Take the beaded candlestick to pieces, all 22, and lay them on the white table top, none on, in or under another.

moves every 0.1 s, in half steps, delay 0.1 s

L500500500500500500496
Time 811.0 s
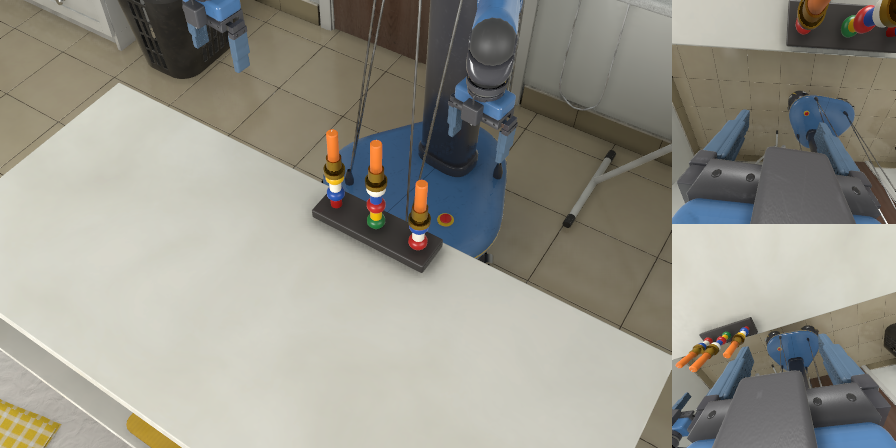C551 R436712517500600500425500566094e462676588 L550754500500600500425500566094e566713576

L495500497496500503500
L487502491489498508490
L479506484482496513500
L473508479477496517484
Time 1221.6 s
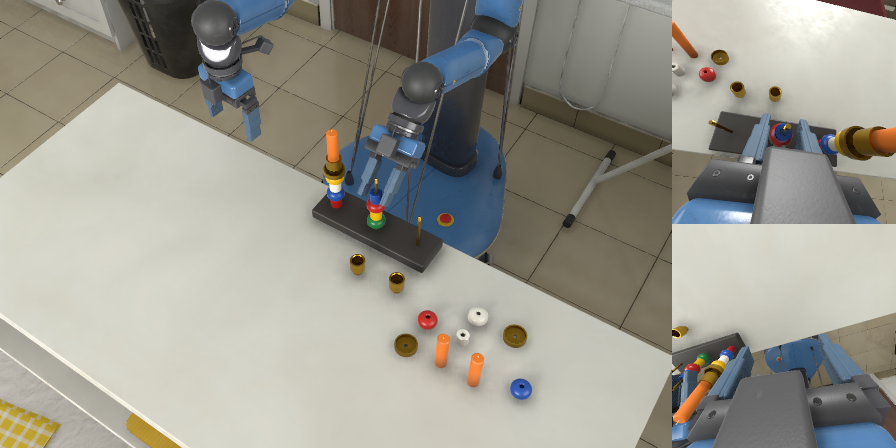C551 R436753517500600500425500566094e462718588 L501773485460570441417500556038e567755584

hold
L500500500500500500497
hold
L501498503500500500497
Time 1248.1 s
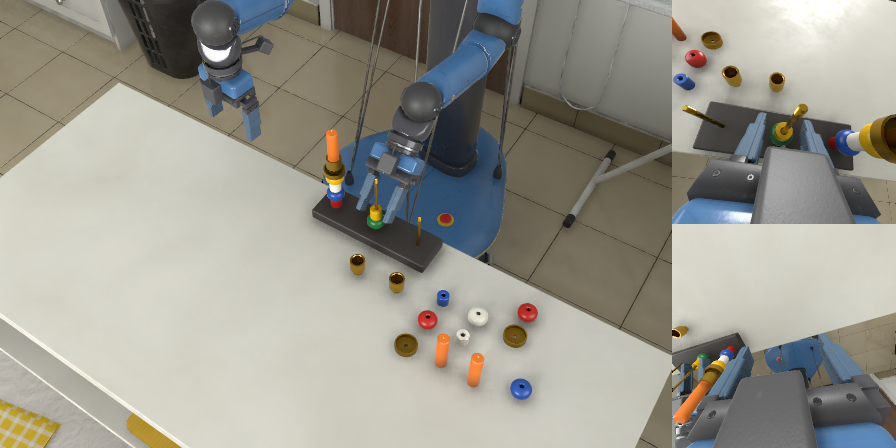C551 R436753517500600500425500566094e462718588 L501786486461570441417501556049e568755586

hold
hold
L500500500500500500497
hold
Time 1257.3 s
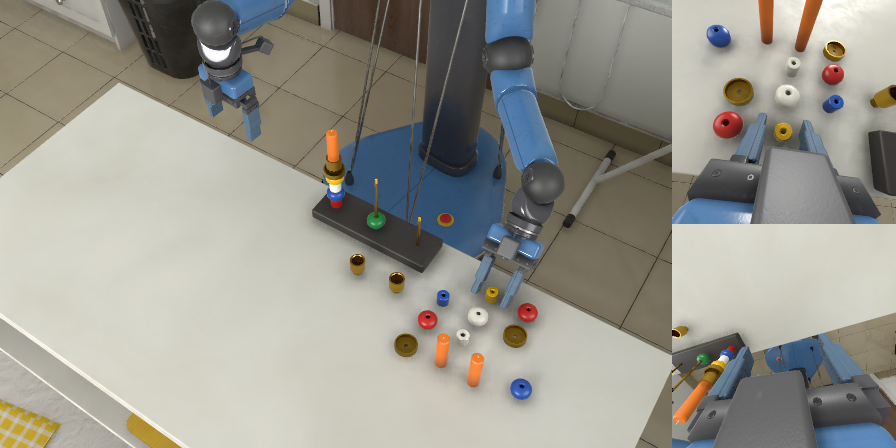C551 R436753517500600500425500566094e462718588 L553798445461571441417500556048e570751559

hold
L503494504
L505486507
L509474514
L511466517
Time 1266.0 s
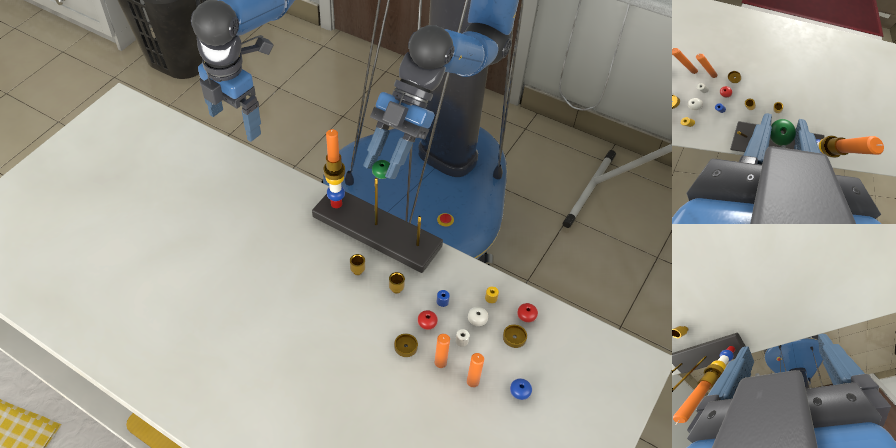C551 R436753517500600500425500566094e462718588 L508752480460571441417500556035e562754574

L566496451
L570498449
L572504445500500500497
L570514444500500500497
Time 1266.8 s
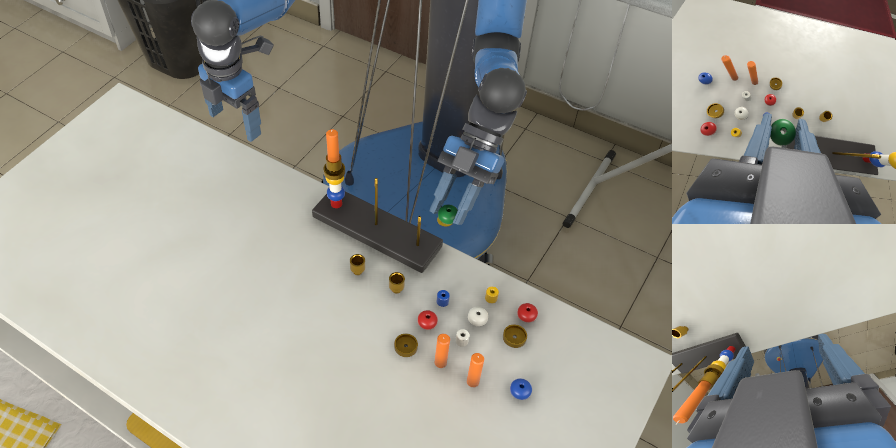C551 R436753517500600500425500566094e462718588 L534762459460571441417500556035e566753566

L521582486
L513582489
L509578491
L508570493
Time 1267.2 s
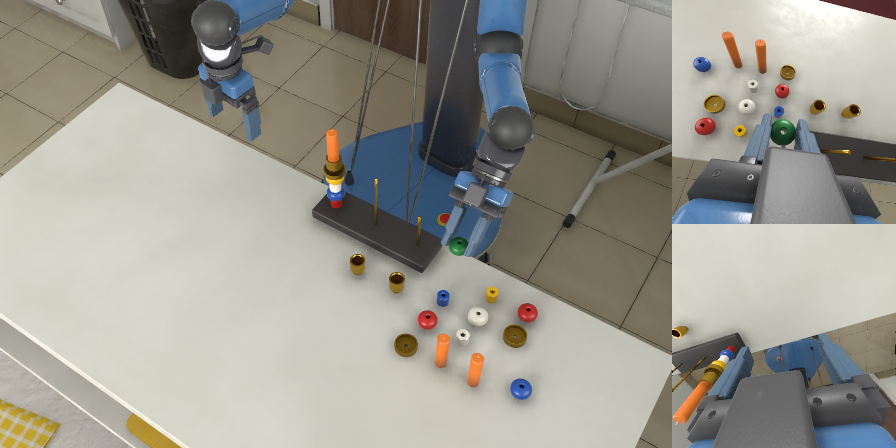C551 R436753517500600500425500566094e462718588 L538780456460571441417500556035e567753569

L507560495
L504552497
L501548498
L500540500
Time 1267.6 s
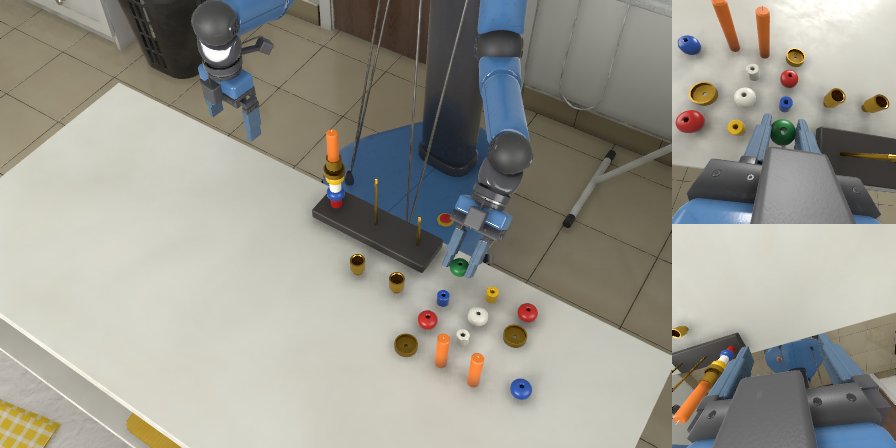C551 R436753517500600500425500566094e462718588 L539792455460571441417500556035e567753569

L500528500
L499516502
hold
hold
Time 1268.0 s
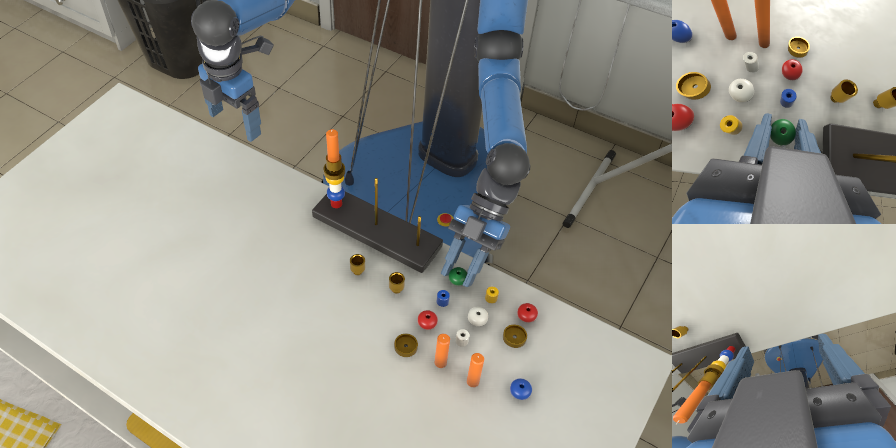C551 R436753517500600500425500566094e462718588 L539797455460571441417500556035e567753569

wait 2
L500500500
hold
L503502499
hold
L500502500
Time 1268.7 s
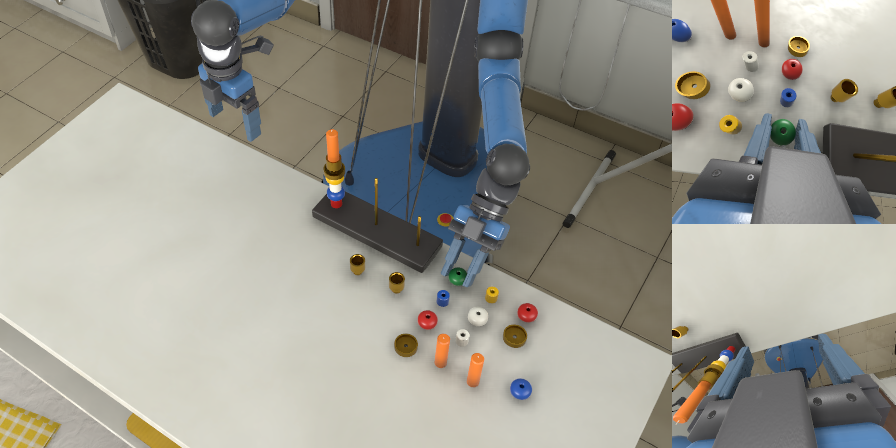C551 R436753517500600500425500566094e462718588 L539797455460571441417500556035e567753569

hold
L499500502
hold
L499500502
L499502502
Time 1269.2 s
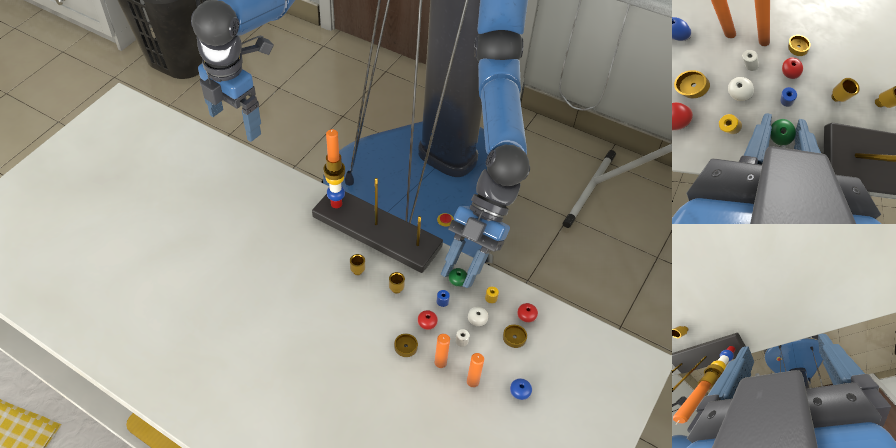C551 R436753517500600500425500566094e462718588 L539797455460571441417500556035e567753569

hold
L500502500
hold
L503500499
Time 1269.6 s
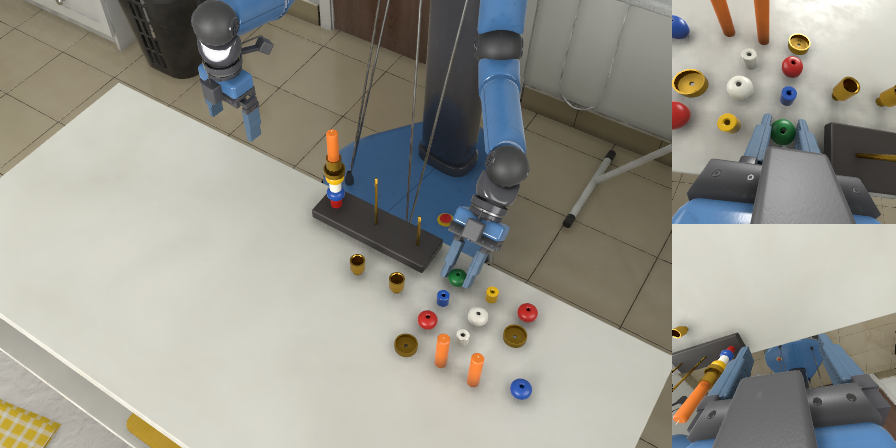C551 R436753517500600500425500566094e462718588 L539798455460571441417500556035e567753569

L503500499
L501502498
hold
L500500500
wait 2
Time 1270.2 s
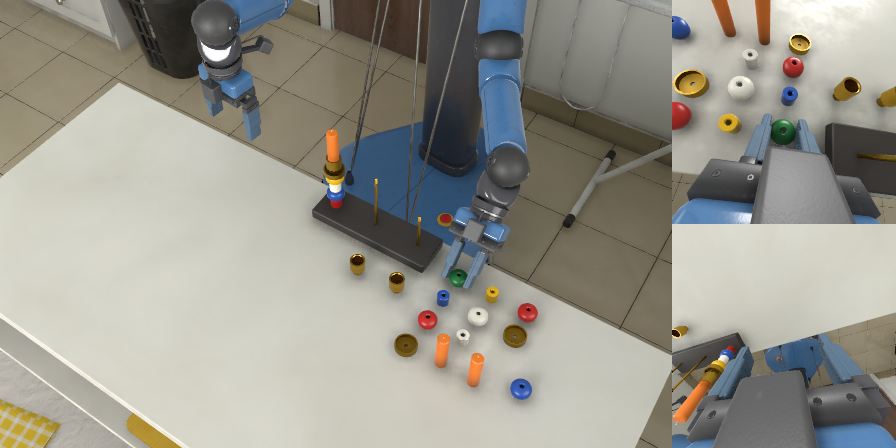C551 R436753517500600500425500566094e462718588 L539798455460570441417500556035e567753569

hold
hold
hold
L500500500500500500519
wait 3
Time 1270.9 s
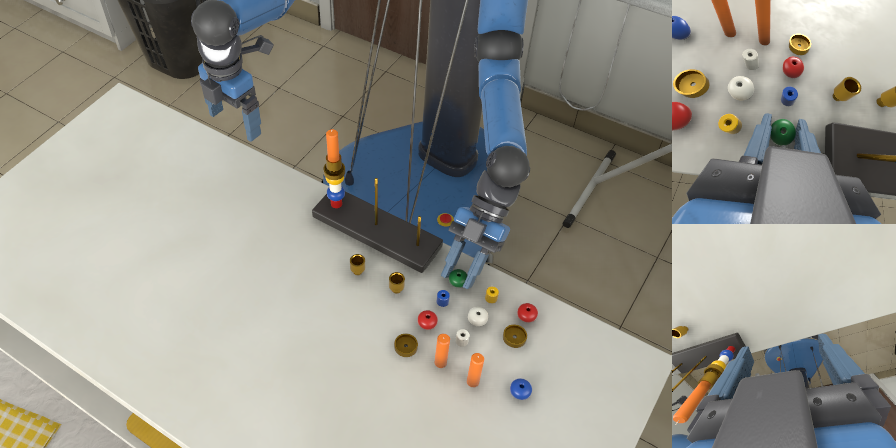C551 R436753517500600500425500566094e462718588 L539798455460570441417500556042e567753569

hold
hold
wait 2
L504492505
L508482511
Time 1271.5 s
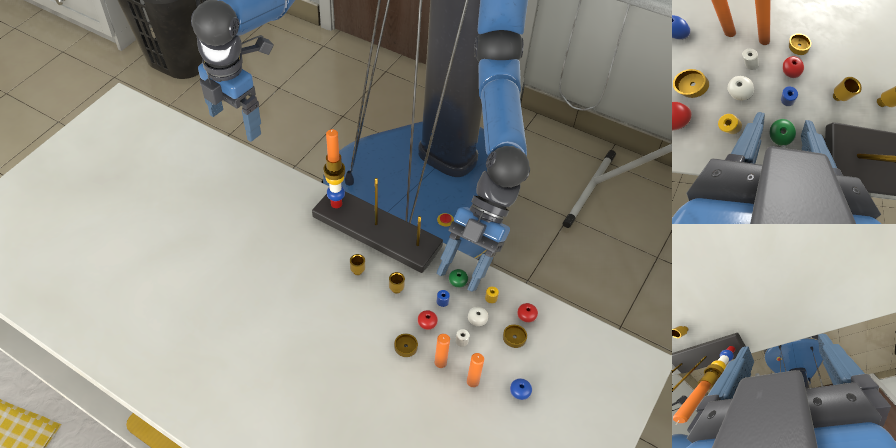C551 R436753517500600500425500566094e462718588 L539798455460570441417500556054e567753570

L513468518
L516456525
L518450530
L520448531
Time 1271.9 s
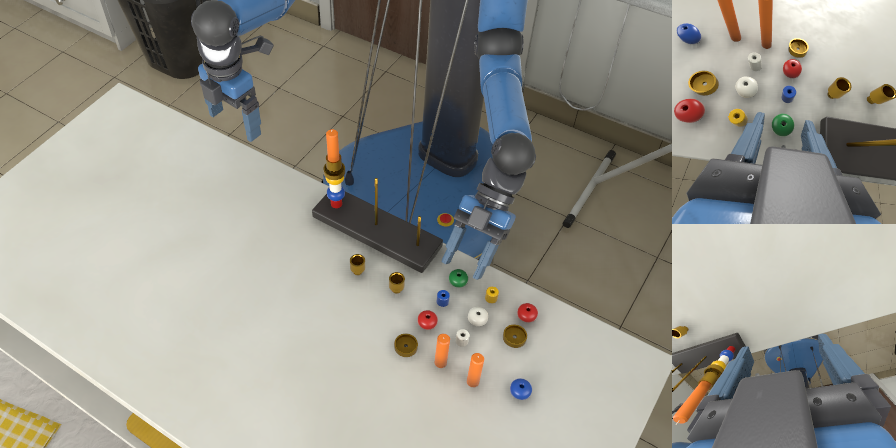C551 R436753517500600500425500566094e462718588 L542790459460570441417500556054e568754575

L519450533
L519448533
L520448531
L518448530
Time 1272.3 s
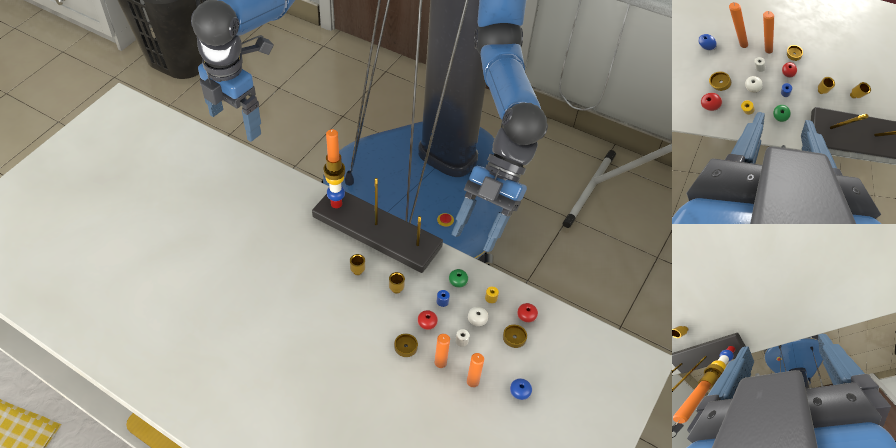C551 R436753517500600500425500566094e462718588 L547778467461570441417500556054e569754580

L518450530
L517452527
L512466520
L508480511
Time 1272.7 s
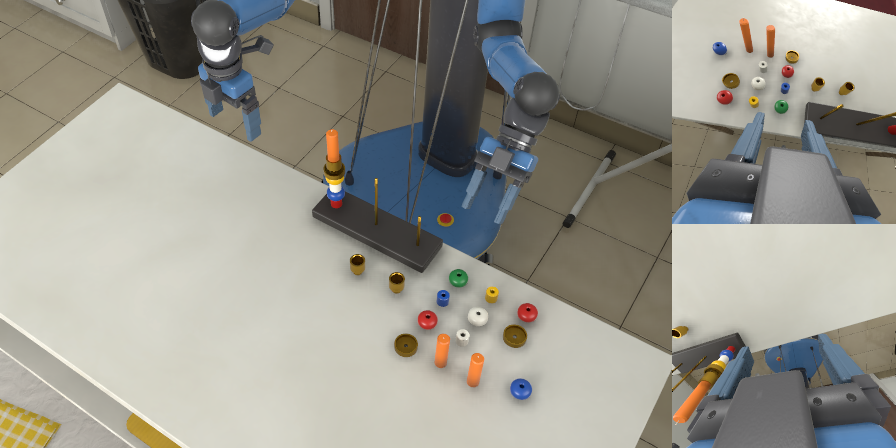C551 R436753517500600500425500566094e462718588 L551768473460570441417500556054e569755582

hold
L500498500
hold
hold
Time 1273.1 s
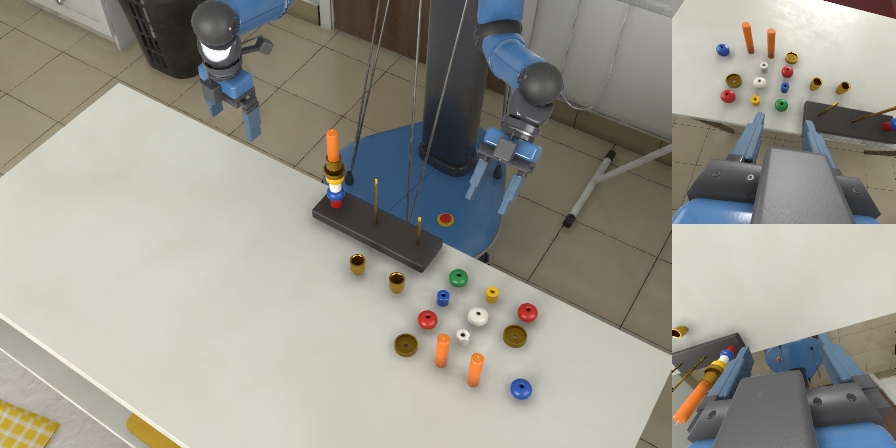C551 R436753517500600500425500566094e462718588 L551766474460570441417500556054e569755582

R508500502496498503500
R520500501493494505500
R533500502486490509500
R545500505480488512500
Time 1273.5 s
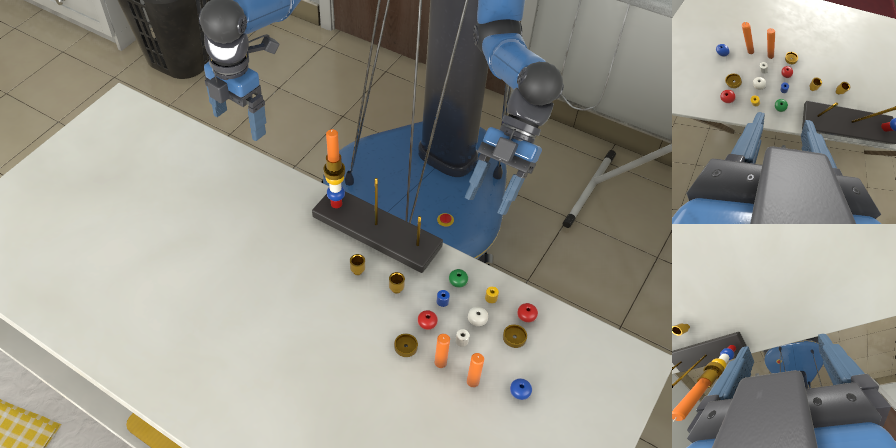C551 R440753517496600494422501563094e466723591 L551766474460571441417500556054e569755582

R553500510476484515500
R556500509476484515500
R557502507476484515500
R555500507476484515500
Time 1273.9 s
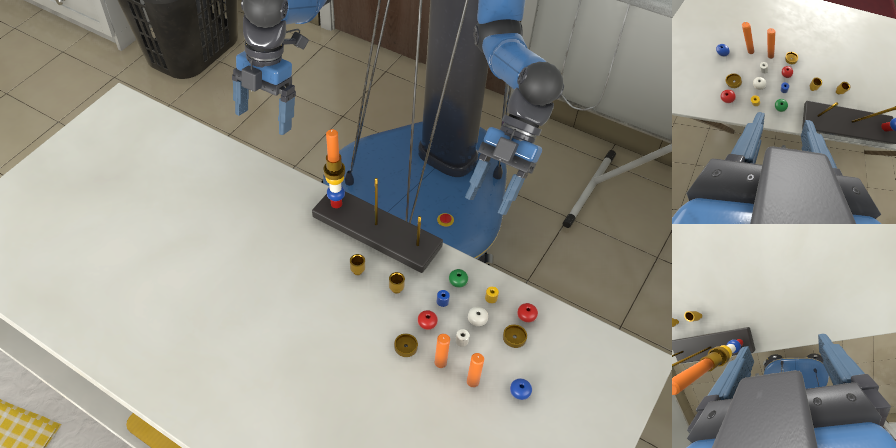C551 R453753518487596474415502552094e475735602 L551766474460570441417500556054e569755582

R553500503478484516500
R554500501479484514495
R555502499477484513500
R556502496476486512479
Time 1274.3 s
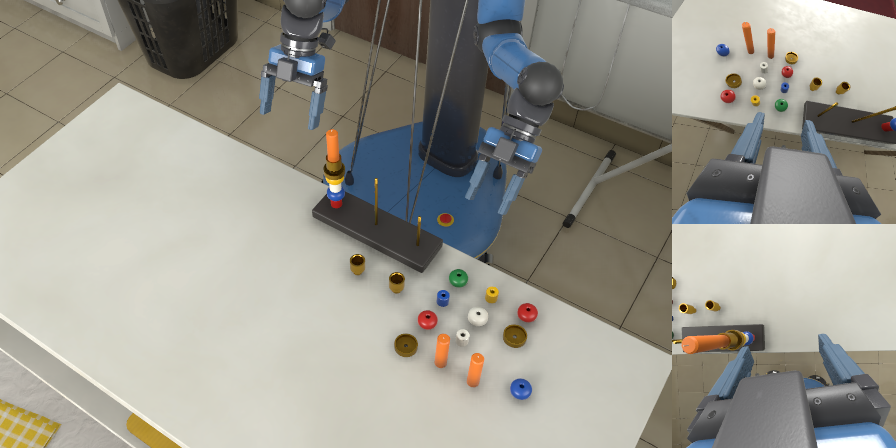C551 R466753519480587454408500540084e483743612 L551766474460570441417500556054e569755582

R565500489477488510500
R572500484475488509483
R569502480476488508500
R559504479478488507496
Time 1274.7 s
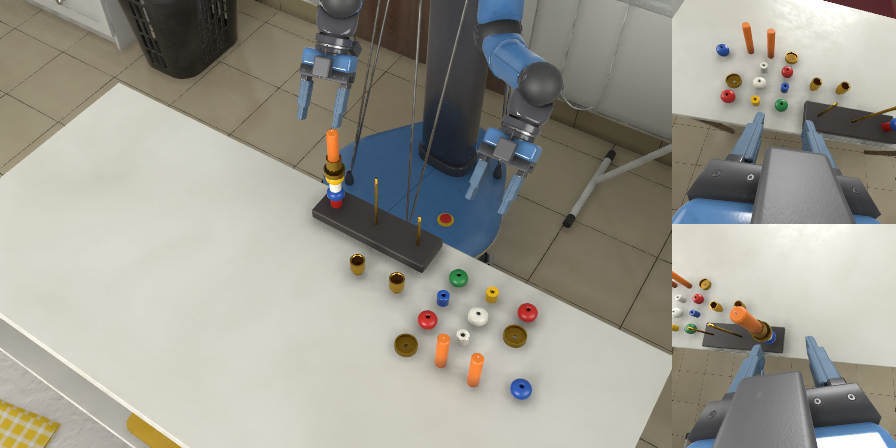C551 R480753515479577439405500532060e489747621 L551766474460570441417500556054e569755582

R540502485484492505500
R524502492492496503500
R511500497496498500500
R504500500497498501500
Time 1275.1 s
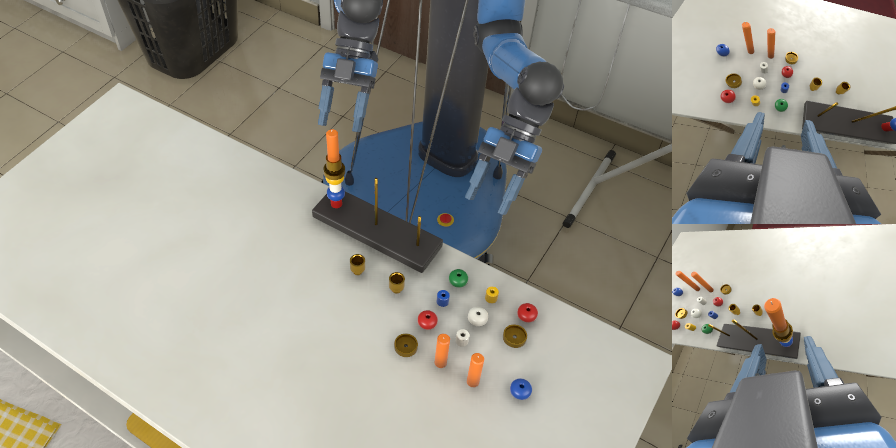C551 R486754513480571432404500529056e491748624 L551766474460570441417500556054e569755582

R500500500
hold
hold
hold
R497500492
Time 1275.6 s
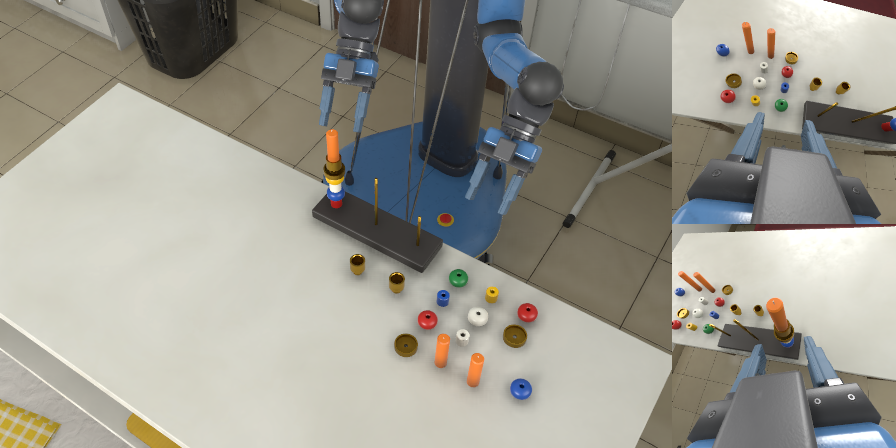C551 R486754513480570432404500528056e491748624 L551766474460570441417500556054e569755582

R496502482
R493504471
R490502463
R489502460
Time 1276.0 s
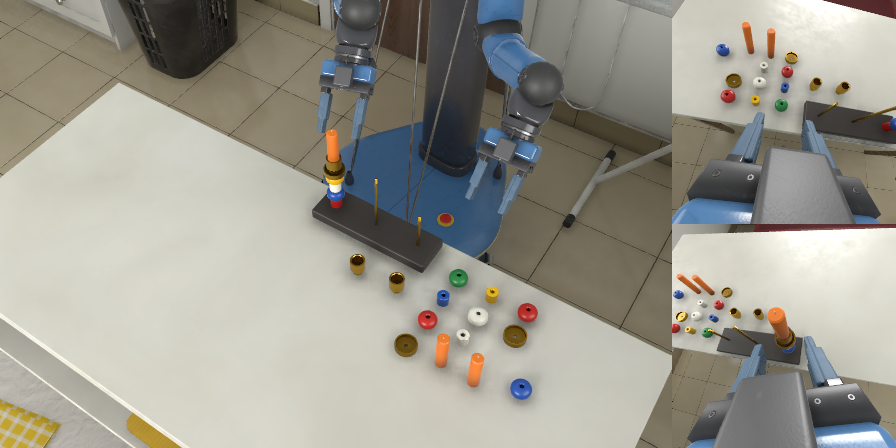C551 R484754507480570432404500528056e491746619 L551766474460570441417500556054e569755582

R490504463
R493502471
R494500481
R497500492
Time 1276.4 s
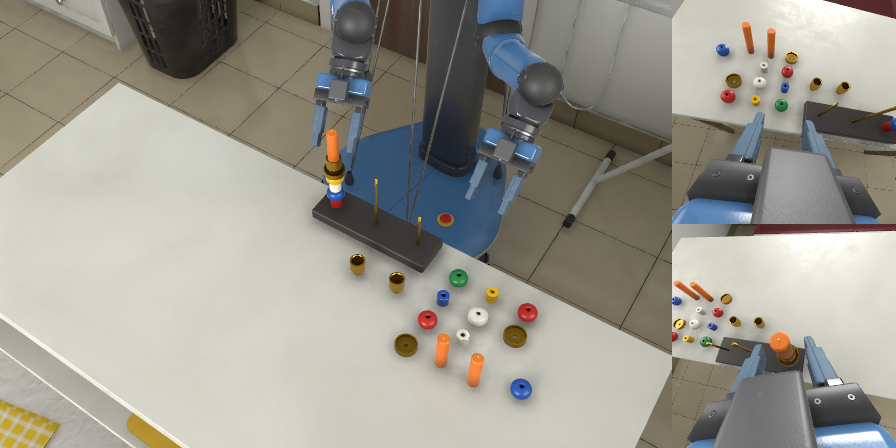C551 R482755500480570432404500528056e490744614 L551766474460570441417500556054e569755582

hold
R500498500
hold
R500500500500500500496
R501500498
R502500496
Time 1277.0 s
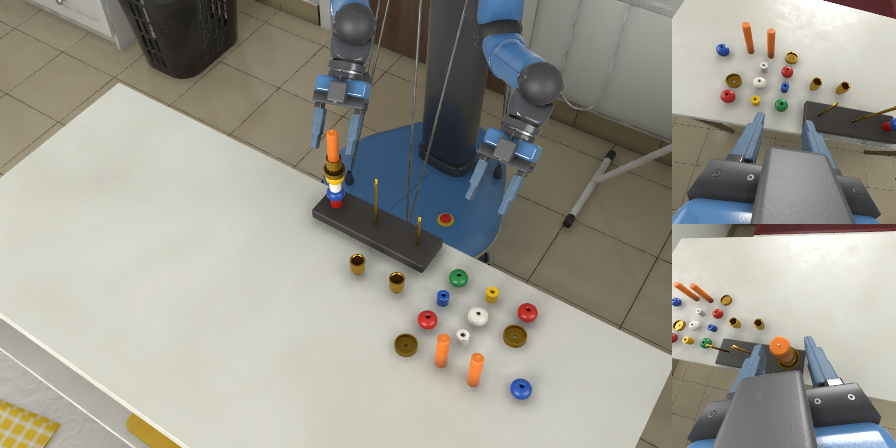C551 R482755500480570432404500528056e490744614 L551766474460570441417500556054e569755582

R502498496
R501500498500500500496
hold
R500500500500500500496
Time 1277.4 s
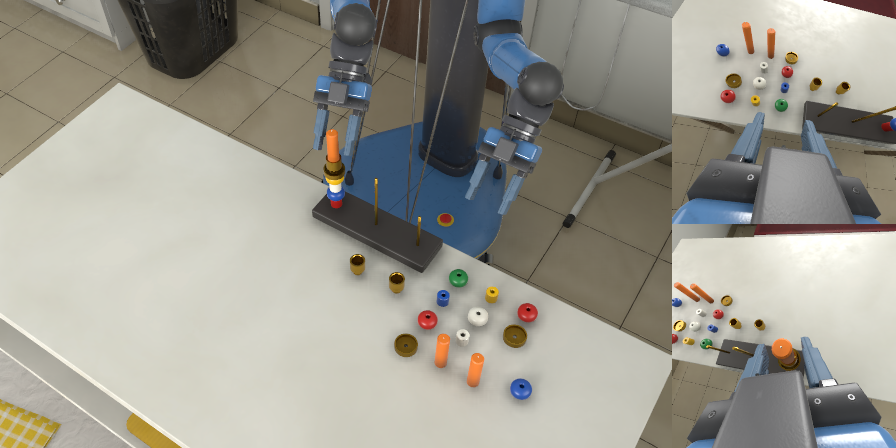C551 R482755499480570432404500528048e490743613 L551766474460570441417500556054e569755582

hold
R501500503500500500496
hold
R500498500500500500496
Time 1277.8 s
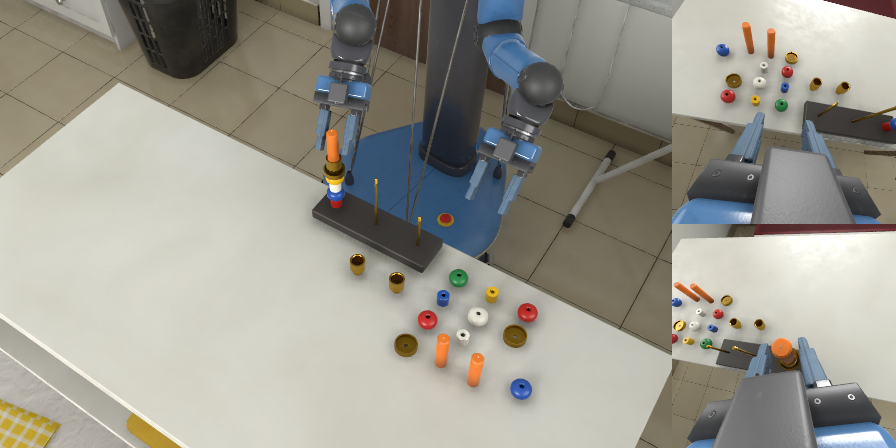C551 R483755499480570432404500528040e490743613 L551766474460570441417500556054e569755582

hold
R500500500500500500496
hold
R500500500500500500496
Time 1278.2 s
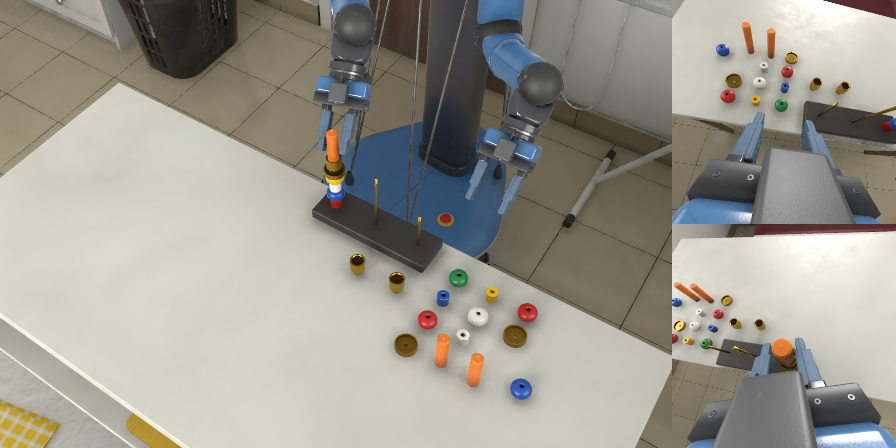C551 R483755499480570432404500528032e490743613 L551766474460570441417500556054e569755582

hold
R500498500500500500496
hold
R500500500500500500496
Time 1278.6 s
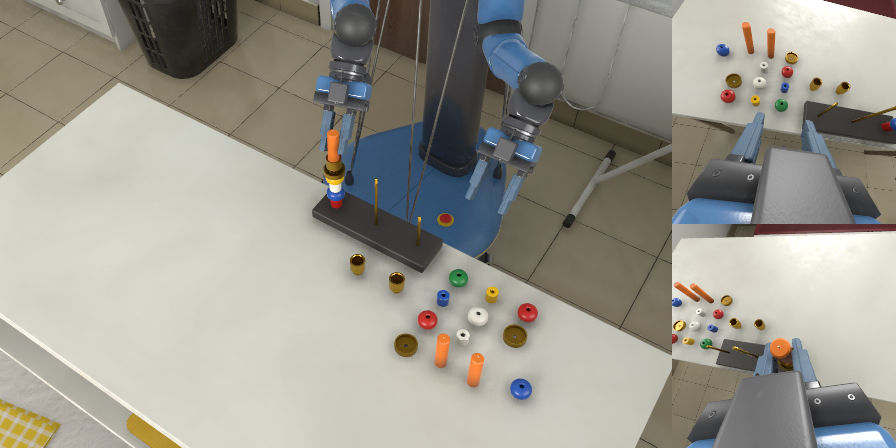C551 R483755499480570432404500528024e490743613 L551766474460570441417500556054e569755582

hold
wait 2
R502492501500500500496
R502482501
R502472501
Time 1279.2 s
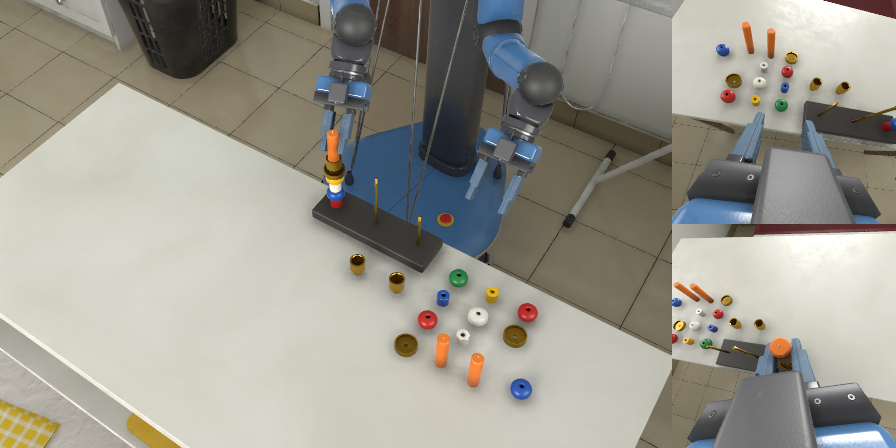C551 R483754499480570432404500528023e490743613 L551766474460570441417500556054e569755582

R502468501
R502466501
R496466498
R482476495
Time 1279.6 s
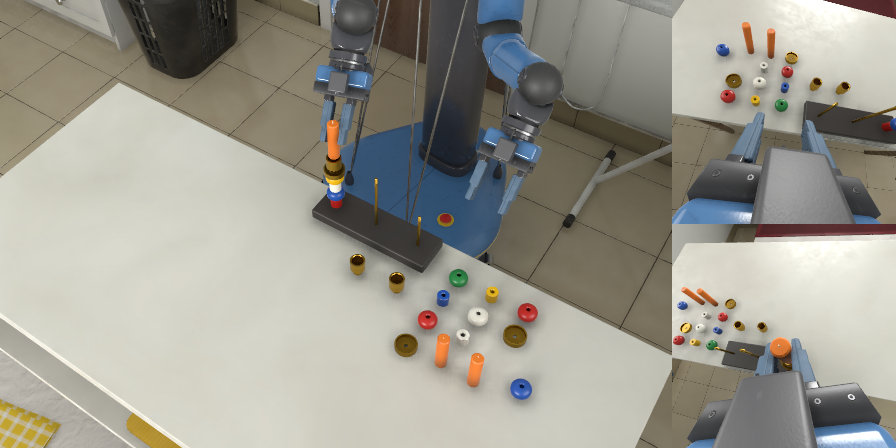C551 R483747499480570432404500528023e490741610 L551766474460570441417500556054e569755582

R464488495
R445502493
R429516494
R421522492
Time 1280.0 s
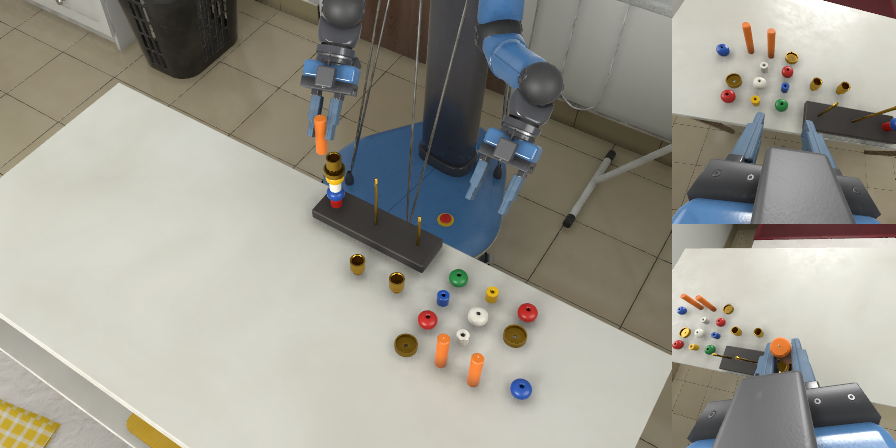C551 R473746498480571432404500528023e486741609 L551766474460570441417500556054e569755582

R421524490
R421528490
R423534491500502500496
R423540491500508500500
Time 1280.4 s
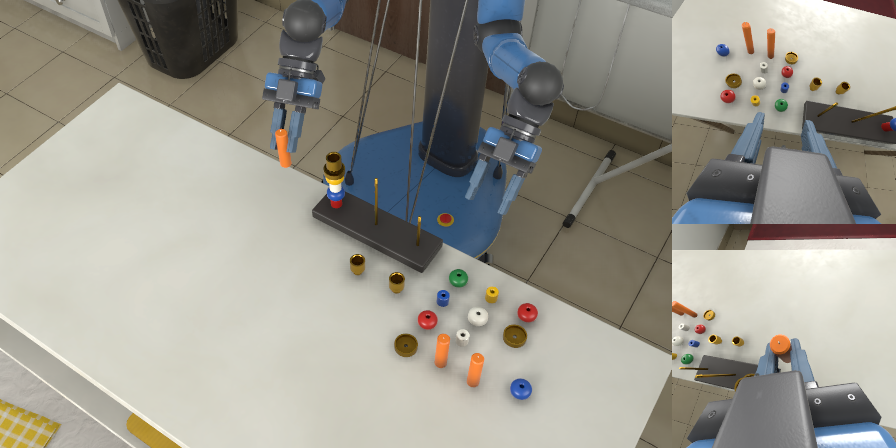C551 R456752496480571432404500528021e479740609 L551766474460570441417500556054e569755582

R423544491500514500500
R428548491500516500500
R433552490500518500500
R439556491499518502500
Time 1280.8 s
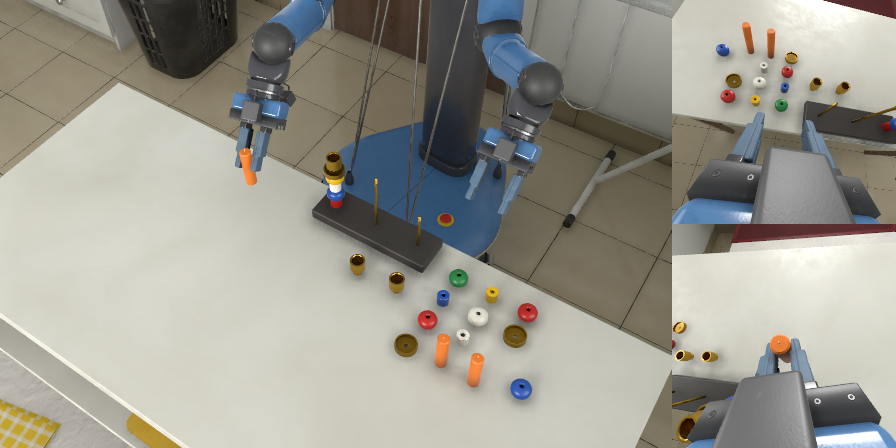C551 R439763493474571435407500538021e474738607 L551766474460570441417500556054e569755582

R447558493499518502500
R453554495500516500500
R461552497500514500500
R472546497500510500500
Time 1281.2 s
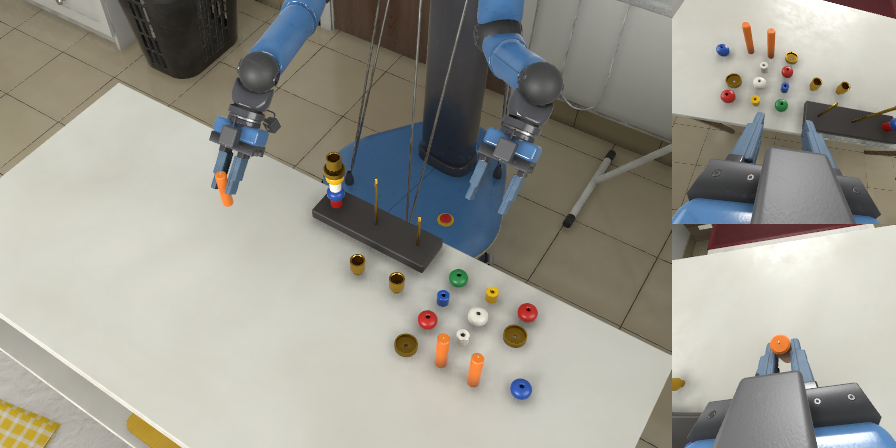C551 R427776492465571439413500549021e471736604 L551766474460570441417500556054e569755582

R483542498
R493540501
R497538501
R500530500
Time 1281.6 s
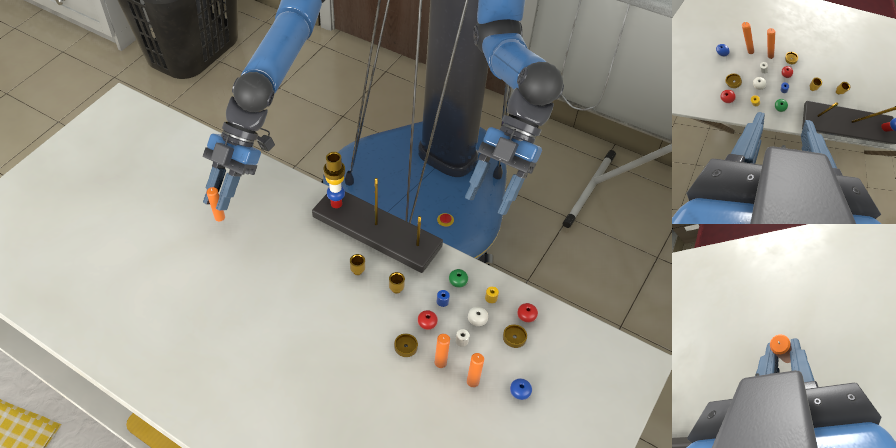C551 R424786491463571440415500552021e470734602 L551766474460570441417500556054e569755582

R502522501
hold
R502502501
hold
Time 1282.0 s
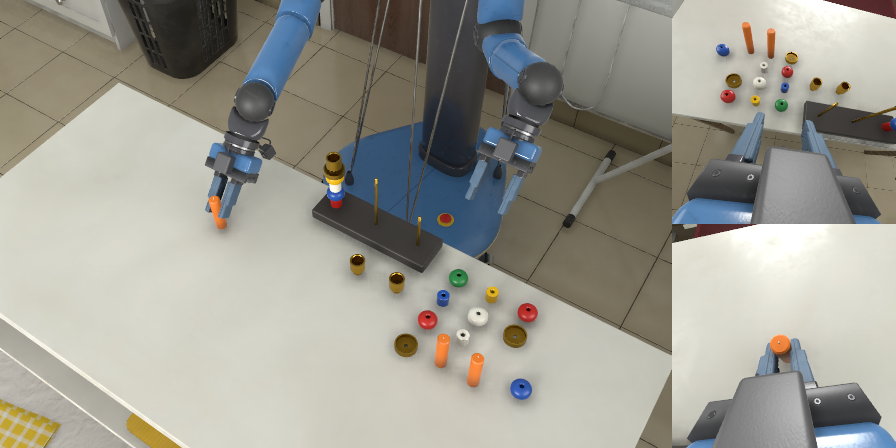C551 R424790491463571440415500552021e470734602 L551766474460570441417500556054e569755582

hold
R500500500
R500502500
R500504500
R500504500
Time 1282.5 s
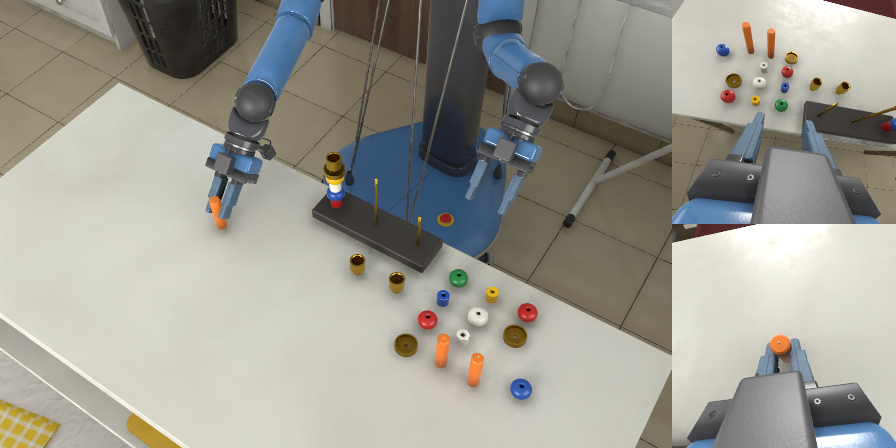C551 R424790491463571440415500552021e470733602 L551766474460570441417500556054e569755582

R497504501
hold
hold
R500502500
hold
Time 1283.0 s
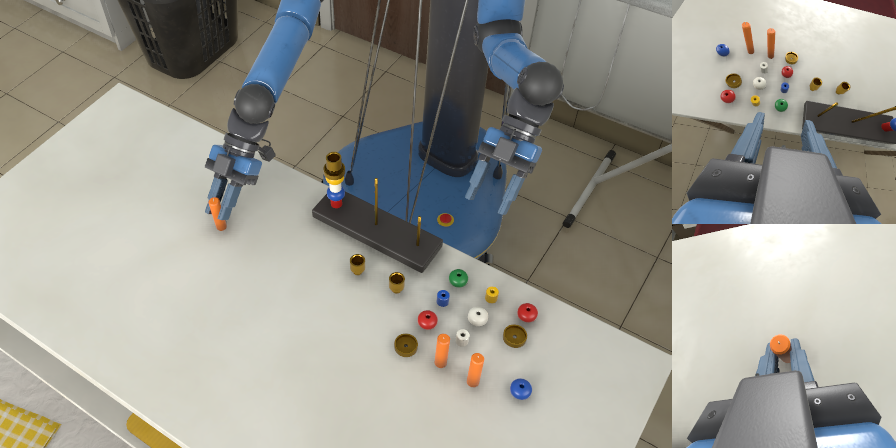C551 R423791491463571440415500552021e469733601 L551766474460570441417500556054e569755582

R500500500
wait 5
R502500501500500500535
hold
hold
hold
